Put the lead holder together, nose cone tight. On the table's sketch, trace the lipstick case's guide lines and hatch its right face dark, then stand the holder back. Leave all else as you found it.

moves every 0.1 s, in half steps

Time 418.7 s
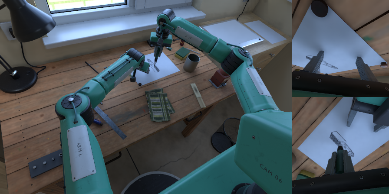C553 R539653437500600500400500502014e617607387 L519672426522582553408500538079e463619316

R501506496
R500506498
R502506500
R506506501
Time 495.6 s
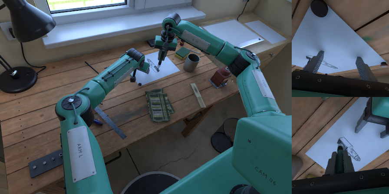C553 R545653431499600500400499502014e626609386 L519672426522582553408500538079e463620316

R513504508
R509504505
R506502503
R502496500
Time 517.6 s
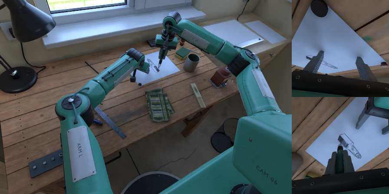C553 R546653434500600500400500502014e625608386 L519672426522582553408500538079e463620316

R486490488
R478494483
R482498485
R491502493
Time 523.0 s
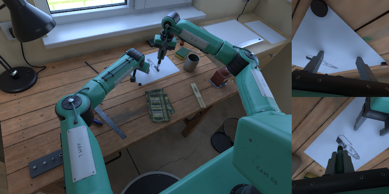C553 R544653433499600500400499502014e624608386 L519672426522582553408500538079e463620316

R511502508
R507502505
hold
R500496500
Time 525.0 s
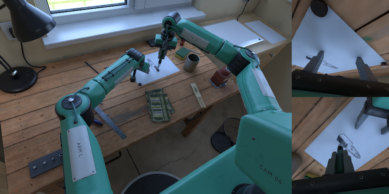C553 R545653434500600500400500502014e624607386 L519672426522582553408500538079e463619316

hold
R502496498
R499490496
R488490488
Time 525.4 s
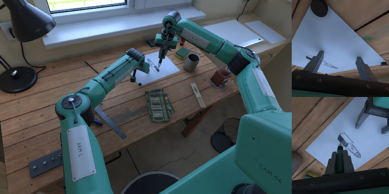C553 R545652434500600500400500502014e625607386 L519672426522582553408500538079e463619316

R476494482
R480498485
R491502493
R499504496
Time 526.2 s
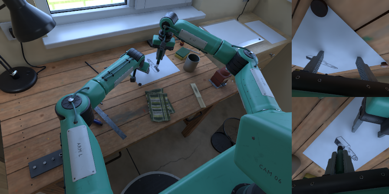C553 R542653432500600500400500502014e623607386 L519672426522582553408500538079e463619316

R509502505
R511502508
R513502510
R511502508
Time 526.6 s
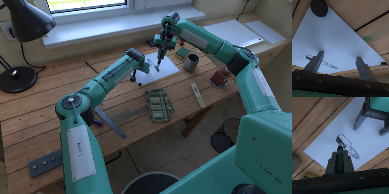C553 R544653433500600500400500502014e624607386 L519672426522582553408500538079e463619316

R511504508
hold
R504502501
R500496498
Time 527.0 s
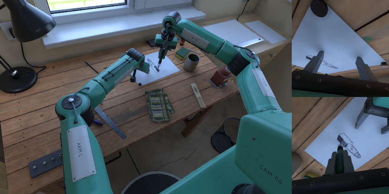C553 R545653434500600500400500502014e625607386 L519672426522582553408500538079e463619316

R497492495
R486490488
R476494482
R480498485
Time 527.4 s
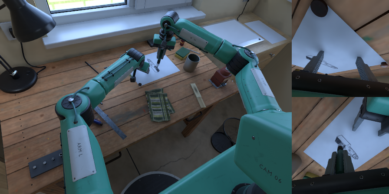C553 R542652432500600500400500502014e623607386 L519672426522582553408500538079e463619316

R489502492
R497506495
R498508498
R500504500
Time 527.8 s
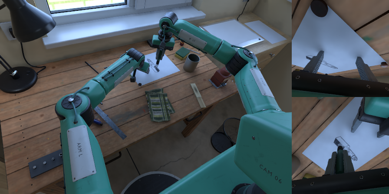C553 R542653432500600500400500502014e622607386 L519672426522582553408500538079e463619316

R502504500
R508504503
R511504506
R515504508
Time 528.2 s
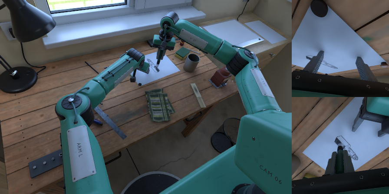C553 R543653432499600500400499502014e623608386 L519672426522582553408500538079e463619316

R515504510
R513504510
R511504508
hold
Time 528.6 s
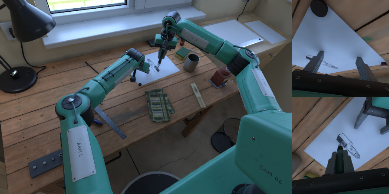C553 R545653434499600500400499502014e624608386 L519672426522582553408500538079e463619316

hold
R502498500
R500492498
R487492490
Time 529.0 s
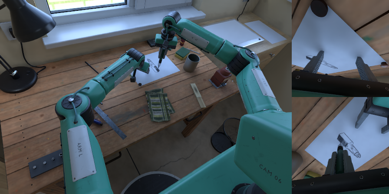C553 R545652434500600500400500502014e624607386 L519672426522582553408500538079e463619316

R474494482
R478498483
R491502491
R499502496
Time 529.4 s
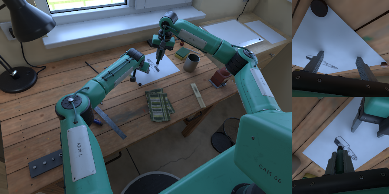C553 R542653432500600500400500502014e622607386 L519672426522582553408500538079e463619316

hold
hold
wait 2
R498502498
R498506500
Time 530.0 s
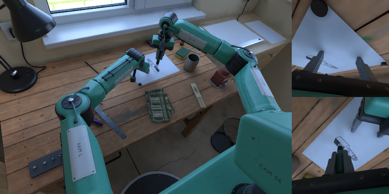C553 R541653432500600500400500502014e622608386 L519672426522582553408500538079e463619316

R500504500
R504504501
R507504505
R511504508
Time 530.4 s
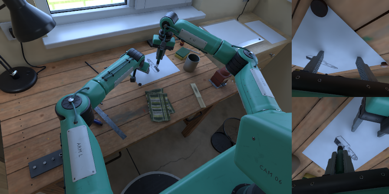C553 R542653432500600500400500502014e623608386 L519672426522582553408500538079e463619316

R513504508
R513504508
R511504508
R511504508
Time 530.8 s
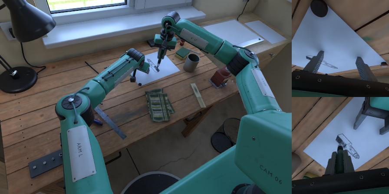C553 R544653434499600500400499502014e624608386 L519672426522582553408500538079e463619316

hold
R506502503
R502496498
R501490496
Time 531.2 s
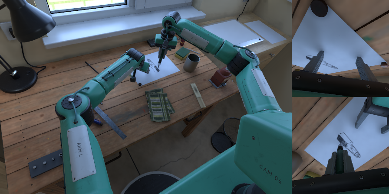C553 R545653434500600500400500502014e624607386 L519672426522582553408500538079e463619316

R488490488
R477494480
R480498485
R491502493
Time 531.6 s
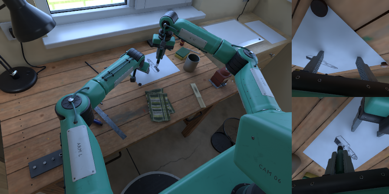C553 R542652432500600500400500502014e622607386 L519672426522582553408500538079e463619316

R496506497
R496508497
R498504498
R502502500
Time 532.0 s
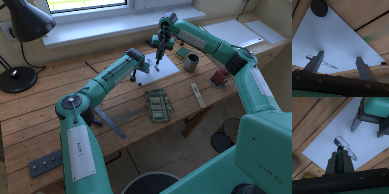C553 R541653432500600500400500502014e622608386 L519672426522582553408500538079e463619316

R508502503
R511502506
R513502508
R513502510
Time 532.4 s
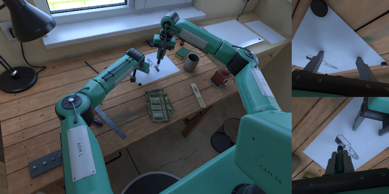C553 R543653433500600500400500502014e623608386 L519672426522582553408500538079e463619316

R511502510
R511502508
hold
hold
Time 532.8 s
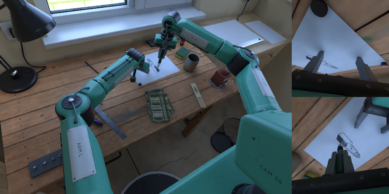C553 R545653435500600500400500502014e624608386 L519672426522582553408500538079e463619316

R500496500
R498490498
R487490490
R478492483
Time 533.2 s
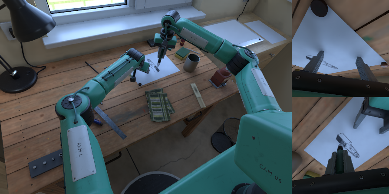C553 R543652434500600500400500502014e623607386 L519672426522582553408500538079e463619316

R480498483
R489502490
R495506495
R498508498
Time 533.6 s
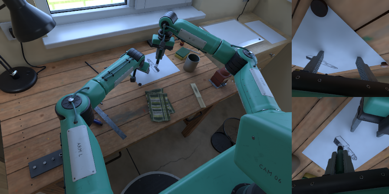C553 R541653432500600500400500502014e622607387 L519672426522582553408500538079e463619316

hold
R504502501
R507504505
R511504508
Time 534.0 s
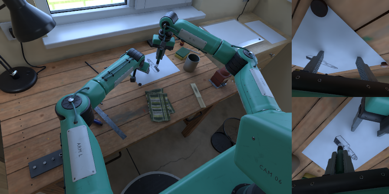C553 R542653433500600500400500502014e622608386 L519672426522582553408500538079e463619316

R513504508
R513504508
R513502508
R513502508
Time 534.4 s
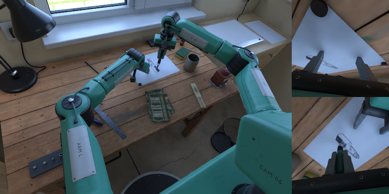C553 R544653434499600500400499502014e623608386 L519672426522582553408500538079e463619316

R509502505
hold
R502496500
R499490496
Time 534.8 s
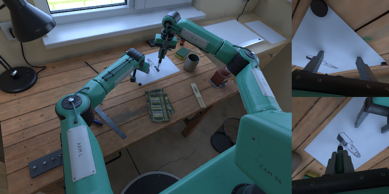C553 R545653435500600500400500502014e624608386 L519672426522582553408500538079e463619316

R486490488
R477494480
R480500485
R489502492
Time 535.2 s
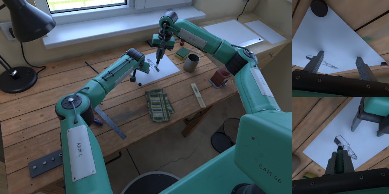C553 R541652432500600500400500502014e622607386 L519672426522582553408500538079e463619316

R496506497
R500506498
hold
R502502500
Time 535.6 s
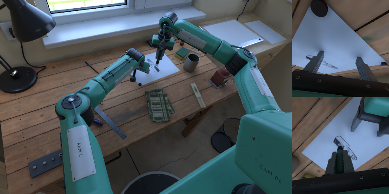C553 R541653432500600500400500502014e622608386 L519672426522582553408500538079e463619316

R506502503
R509502505
R513502506
R513502508
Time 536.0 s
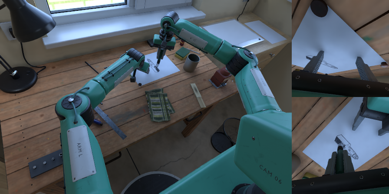C553 R543653433499600500400499502014e623608386 L519672426522582553408500538079e463619316

R513502508
R511504506
R508504503
R504502503
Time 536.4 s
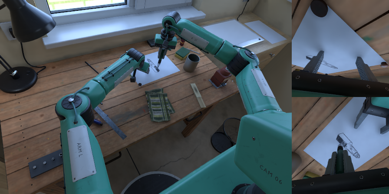C553 R545653434499600500400499502014e624608386 L519672426522582553408500538079e463619316

R502498500
R498492498
R487490490
R476492482
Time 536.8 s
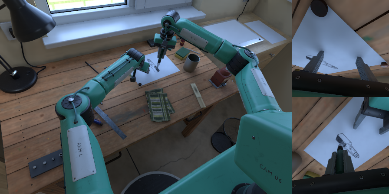C553 R543652433500600500400500502014e623607386 L519672426522582553408500538079e463619316

R480496485
R489500492
hold
hold
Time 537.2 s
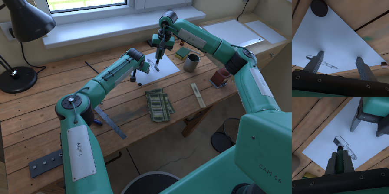C553 R541652432500600500400500502014e621607387 L519672426522582553408500538079e463619316

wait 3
R500502498
R500506498
R500506498
R502502498
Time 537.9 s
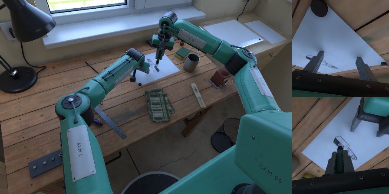C553 R541653432500600500400500502014e622608386 L519672426522582553408500538079e463619316

R506502503
R509502505
R513502508
R513502508
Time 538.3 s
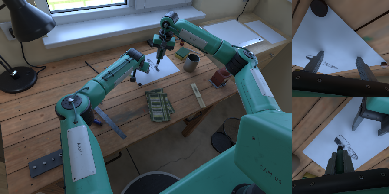C553 R543653433499600500400499502014e623608386 L519672426522582553408500538079e463619316

R513502508
R511502508
R507502505
R504500503
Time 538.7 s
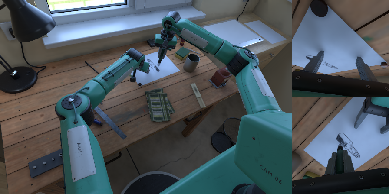C553 R545653435499600500400499502014e624608386 L519672426522582553408500538079e463619316

R502494500
R496488497
R483488489
R474494482
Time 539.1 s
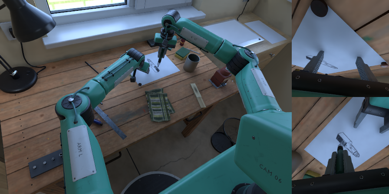C553 R544652434500600500400500502014e623607386 L519672426522582553408500538079e463619316

R480500485
R491504491
R499506496
R500508498
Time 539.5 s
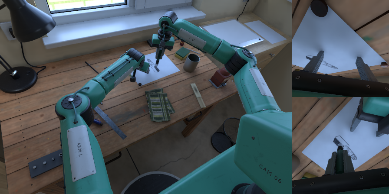C553 R541653432500600500400500502014e621608387 L519672426522582553408500538079e463619316

R500504500
R502502500
R506502503
R511502508
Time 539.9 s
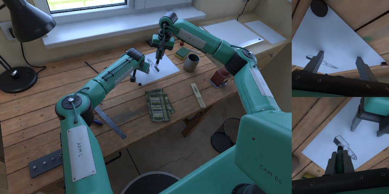C553 R541653433500600500400500502014e622608386 L519672426522582553408500538079e463619316

R515502508
R513504508
R511504508
R511504508
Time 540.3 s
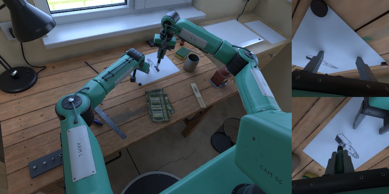C553 R544653434499600500400499502014e623608386 L519672426522582553408500538079e463619316

R509504505
R506502503
R502498500
R499492496
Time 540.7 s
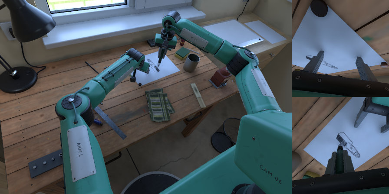C553 R545653435500600500400500502014e624608386 L519672426522582553408500538079e463619316

R488490488
R476492482
R478498485
R487502492
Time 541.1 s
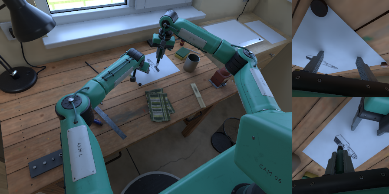C553 R541652433500600500400500502014e621607387 L519672426522582553408500538079e463619316

R497506495
R500508498
hold
R502504500
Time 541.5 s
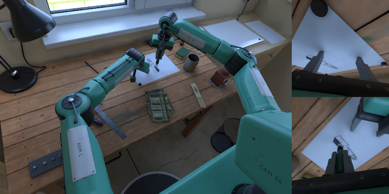C553 R541653433500600500400500502014e621608387 L519672426522582553408500538079e463619316

R508504503
R511504506
R513504508
R513504510
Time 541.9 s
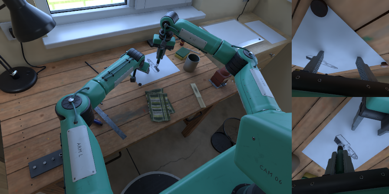C553 R543653434499600500400499502014e622608386 L519672426522582553408500538079e463619316

R513504510
R513504508
R509504505
hold
